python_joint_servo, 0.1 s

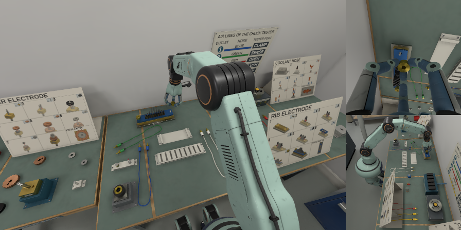R joints 2 36 65 4 64 -157, 618 -4 132, 8 5 -100, -90 44 -5, 22, tips 0 -18 146, 17 10 146, -17 9 146. Torso joints 222. Base. Camera 52 185 650, 66 -22 -72, -32 -95 0
arm.servo_j([0.028, 0.636, 1.142, 0.063, 1.108, -2.741])
arm.gripper.move(0.022)
arm.move_thumb(0.000, -0.018, 0.146)
arm.move_index(0.017, 0.010, 0.146)
arm.move_middle(-0.017, 0.009, 0.146)
torso.move(0.222)
base.move(0.000, 0.000, 0.000)

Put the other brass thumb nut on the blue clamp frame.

arm.servo_j([0.009, 0.749, 0.990, 0.033, 1.199, -2.786])
arm.gripper.move(0.008)
arm.move_thumb(0.000, -0.008, 0.141)
arm.move_index(0.001, 0.001, 0.138)
arm.move_middle(-0.003, 0.002, 0.139)
